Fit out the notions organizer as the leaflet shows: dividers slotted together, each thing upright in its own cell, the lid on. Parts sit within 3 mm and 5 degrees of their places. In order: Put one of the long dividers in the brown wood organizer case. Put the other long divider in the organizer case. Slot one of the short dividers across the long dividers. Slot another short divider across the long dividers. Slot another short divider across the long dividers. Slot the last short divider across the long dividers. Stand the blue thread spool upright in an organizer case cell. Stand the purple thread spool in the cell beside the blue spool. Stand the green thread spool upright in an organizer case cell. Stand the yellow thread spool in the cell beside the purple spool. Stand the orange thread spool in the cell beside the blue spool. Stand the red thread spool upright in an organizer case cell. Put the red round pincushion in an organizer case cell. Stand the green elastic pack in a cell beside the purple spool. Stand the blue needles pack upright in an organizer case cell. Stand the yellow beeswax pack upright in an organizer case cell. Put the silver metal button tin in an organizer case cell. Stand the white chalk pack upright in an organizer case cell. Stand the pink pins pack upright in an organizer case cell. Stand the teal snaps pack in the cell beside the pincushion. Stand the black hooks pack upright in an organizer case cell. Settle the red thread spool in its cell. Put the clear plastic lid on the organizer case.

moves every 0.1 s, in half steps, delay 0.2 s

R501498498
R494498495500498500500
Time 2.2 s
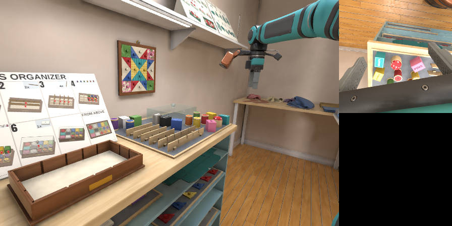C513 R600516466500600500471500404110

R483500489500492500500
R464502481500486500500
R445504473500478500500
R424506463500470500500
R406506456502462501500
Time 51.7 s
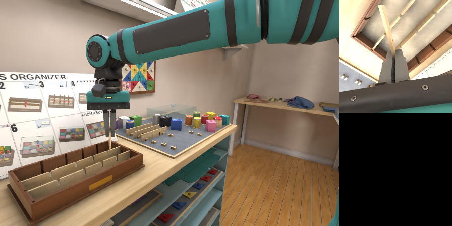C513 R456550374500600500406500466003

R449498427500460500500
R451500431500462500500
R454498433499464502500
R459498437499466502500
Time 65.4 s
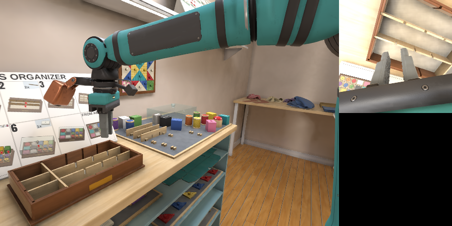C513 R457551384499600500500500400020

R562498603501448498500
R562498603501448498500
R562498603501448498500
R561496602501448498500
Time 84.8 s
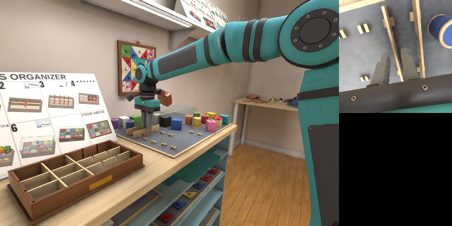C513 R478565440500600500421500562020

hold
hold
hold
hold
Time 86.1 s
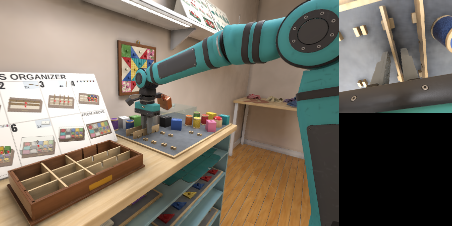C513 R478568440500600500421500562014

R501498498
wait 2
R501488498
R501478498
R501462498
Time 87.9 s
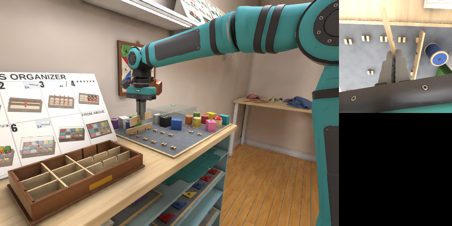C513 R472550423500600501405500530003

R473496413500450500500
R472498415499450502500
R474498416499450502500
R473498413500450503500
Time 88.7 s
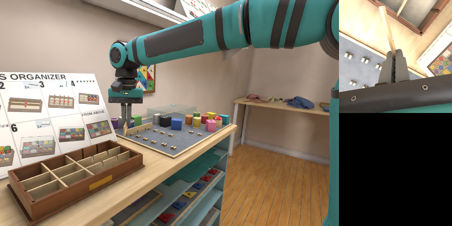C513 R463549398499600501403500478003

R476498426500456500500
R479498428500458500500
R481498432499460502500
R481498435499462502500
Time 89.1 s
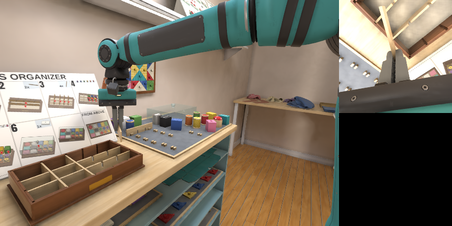C513 R459550387499600501410500455003

R482498441499466502500
R482498443500468500500
R484498448500470500500
R484498450500470500500
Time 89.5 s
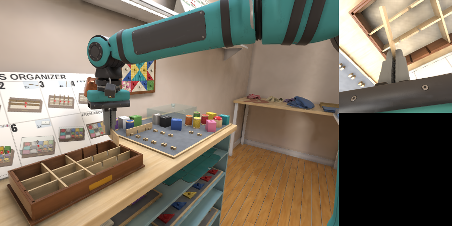C513 R456550379499600501419500441003

R486500454500472500500
R488502459500476500500
R489508463500478500500
R493516468500482500500
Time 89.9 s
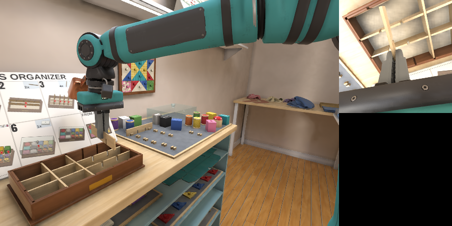C513 R453550371499600501431500428003

R495522475500484500500
R497528482
R498530490
R500528497499498502500
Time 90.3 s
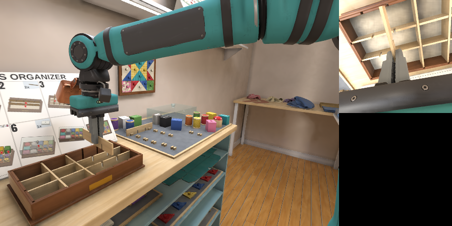C513 R452552367499600501437500423003

R501524498
R503518500
R501512498
R501508498
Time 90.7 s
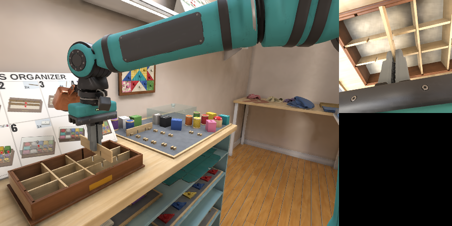C513 R451557367499600501438500422003

hold
hold
hold
hold
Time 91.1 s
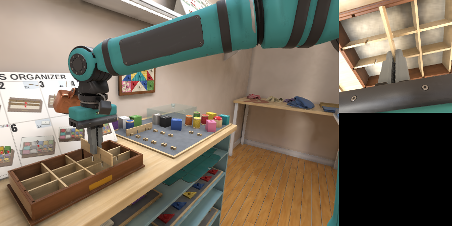C513 R451558366499600501438500422003

hold
hold
R502498501
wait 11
R503498500
hold
hold
hold
R503500500
hold
R501500498
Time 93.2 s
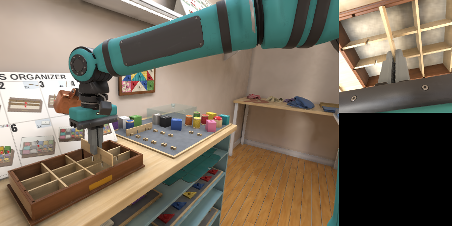C513 R452559367499600501438500422003

R501500498
R501500498
R503502500
hold
hold
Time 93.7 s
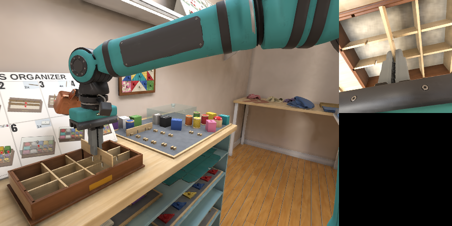C513 R452559367499600501438500422003

R503500500
R501500498
hold
R501500498
hold
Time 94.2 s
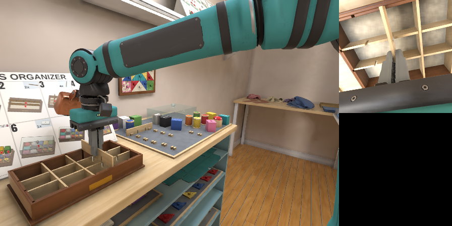C513 R452560367499600501438500422003

R501502498
hold
R502502501
R502500501
hold
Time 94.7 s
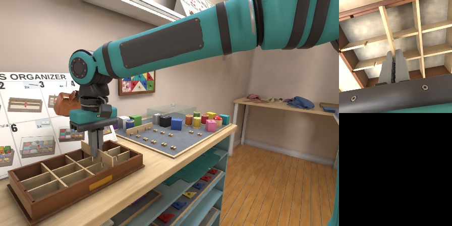C513 R452560367499600501438500422003

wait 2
R501500498
R501502498501500498500
R501506498
R501508498
R502510501498500499500
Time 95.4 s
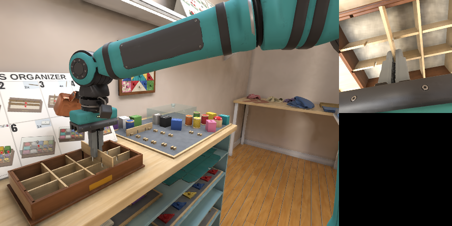C513 R452561367499600501438500422003

R503510500
R502510501
R503508500
R501506498
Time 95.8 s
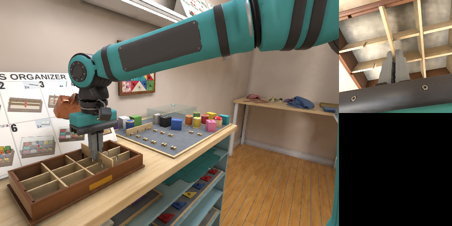C513 R452563367500600500438500422003

R501506498
R501506498
hold
R503504500
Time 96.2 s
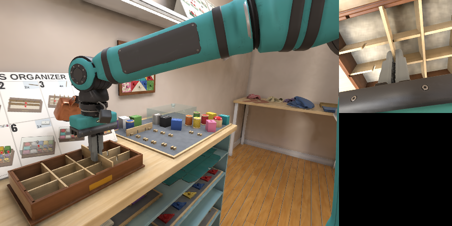C513 R451564367500600500438500422003

R503506500
R503508500
R501510498
R501508498
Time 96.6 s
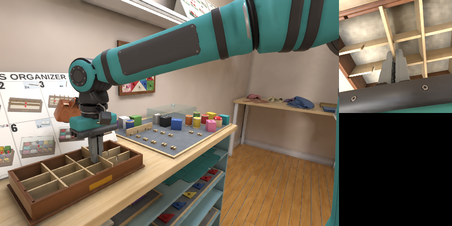C513 R452565367500600500438500422003

R501508498
R503506500
R503506500
hold
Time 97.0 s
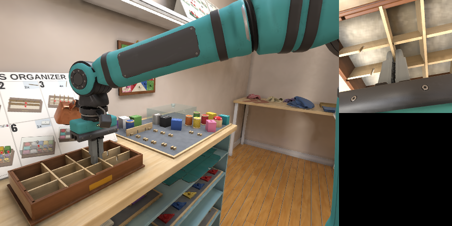C513 R452567367500600500438500422003

R501502498
R501502498
hold
R500502500
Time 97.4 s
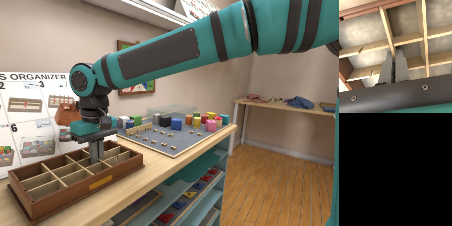C513 R452568367500600500438500422003

R502502501500500500500
hold
hold
R502500501500500500514
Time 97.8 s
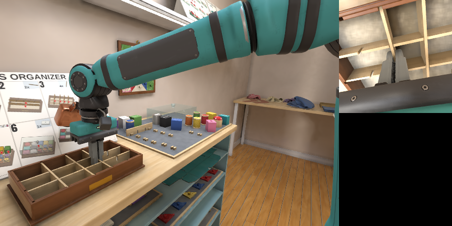C513 R452568367500600500438500422003

R500498500500500500511
hold
R501496498
hold
hold
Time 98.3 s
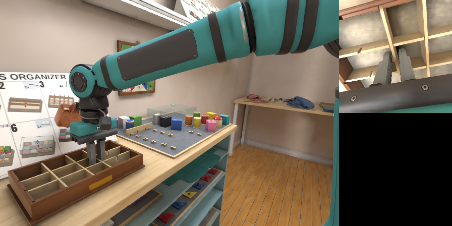C513 R451568367500600500438500422014

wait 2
R503484500
R503468500
R503444500
R503426503500498500500
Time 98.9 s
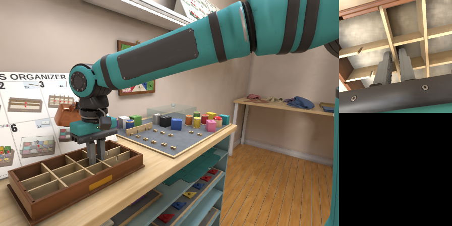C513 R452567367500600500438500422014

R507412516500490500500
R510408535500480500500
R516428560500468500500
R518456575500458500500
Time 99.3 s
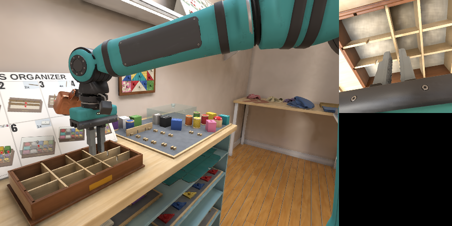C513 R452554370500600500442500418014

R521480587500452500500
R520492592500448500500
R520496595502448501500
R520496595502448501500
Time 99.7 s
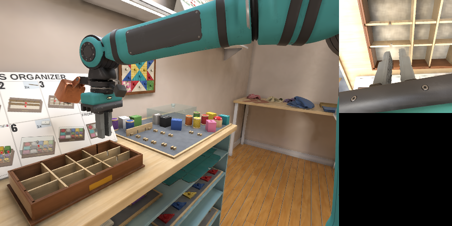C513 R455550380500600499461499408014

R522498596502448501500
R522498596501448498500
R522498596501448498500
R523496594501448498500
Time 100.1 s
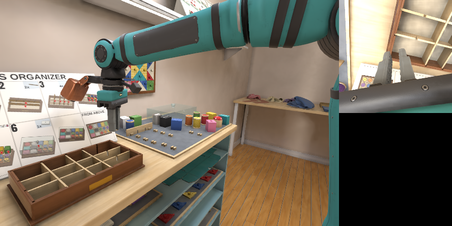C513 R458550395500600500487500401014

R523496594500448500500
R524496593500448500500
R522498593500448500500
R522498593502448501500
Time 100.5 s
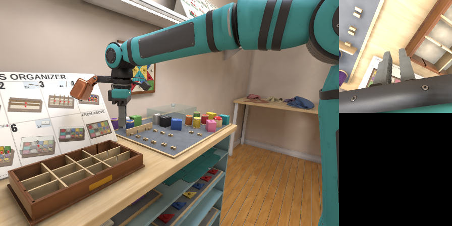C513 R461550411500600499518500402014

R522498593502450501500
R521498590502450501500
R521498587501452498500
R519498583501454498500
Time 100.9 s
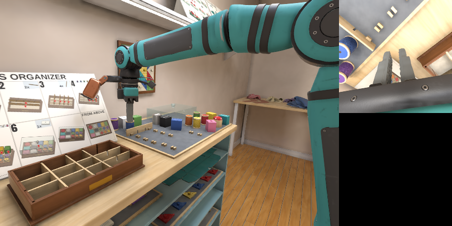C513 R464550423499600500540500408014

R519496578501456498500
R518496575500458500500
R518496569500460500500
R516500565500464500500
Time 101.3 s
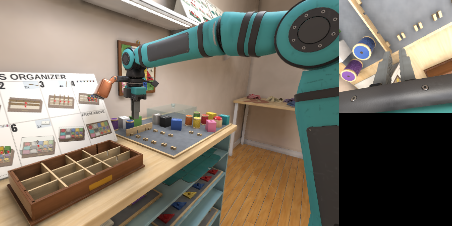C513 R467550437500600500563500422014

R514512561501468498500
R514524553503472500500
R511540540503478500500
R508550525502484501500
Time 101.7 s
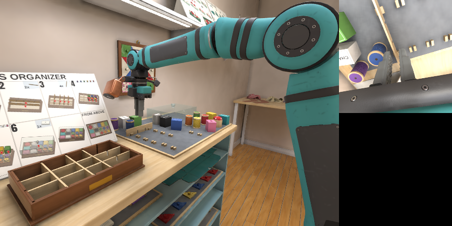C513 R469552446500600500575500434014

R504554514
R503552505500496500500
R502546501
R501542498
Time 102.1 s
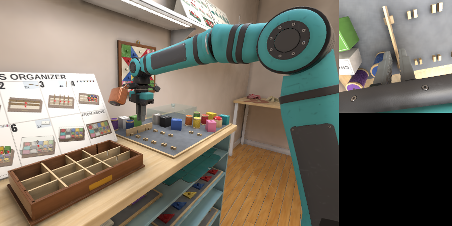C513 R470559449500600500578500438014

R501534498
R501528498
R503522500
R501516498
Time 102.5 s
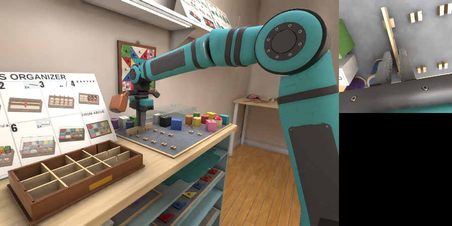C513 R470565449500600500579500438014

hold
hold
hold
hold
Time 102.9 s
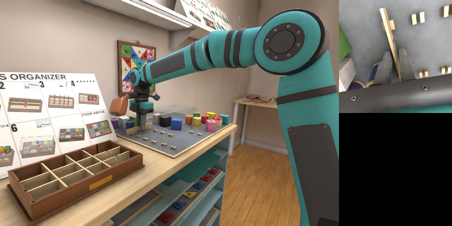C513 R470568449500600500578500438014

hold
hold
hold
hold
R503496497500500500486
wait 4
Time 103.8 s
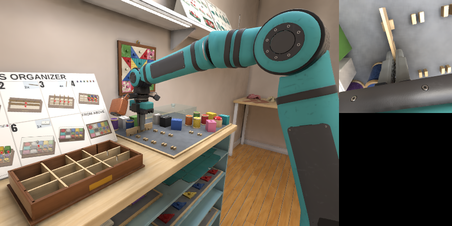C513 R470568449500600500578500438003

hold
R500488497
R501478498
R501460498
R503448497
R509432489500504500500
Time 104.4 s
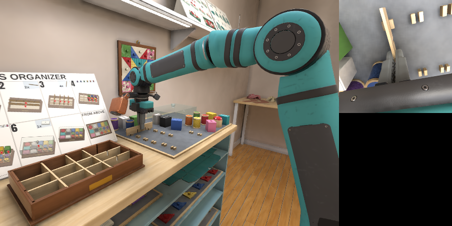C513 R470565449500600500578500438003

R516424477500510500500
R530418457502518501500
R539420437502528501500
R535434423500536500500
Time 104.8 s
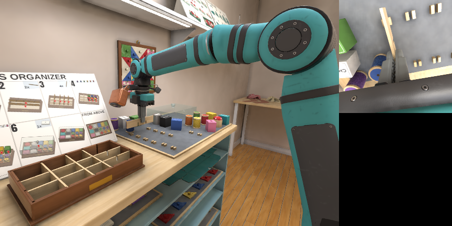C513 R472556447500600500576500435003

R523450413500544500500
R505470413500548500500
R492486416500550500500
R485494418499550502500
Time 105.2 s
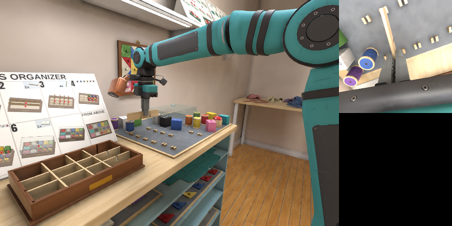C513 R475547434500600501559501419003

R481498417499550502500
R479498418499550502500
R479496418500550500500
R481498419500550500500
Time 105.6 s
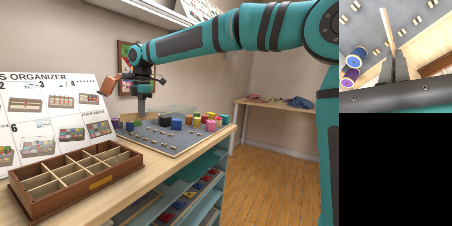C513 R473547423500600500539500408003

R479500418500550500500
R479498418500550503500
R478498417500550503500
R478500420500550503500
